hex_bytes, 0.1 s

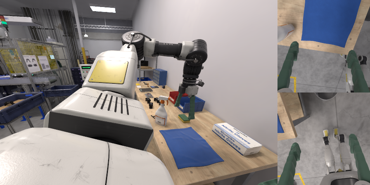R 281 253 40, 0 100 0, 17 0 -99, 124. L 266 298 477, 0 100 0, 17 0 -99, 124. Camera 561, 0 36 93, 100 0 0

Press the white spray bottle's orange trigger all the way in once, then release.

7FE8018007FF7FF7FF0008008017FF7FF800801000
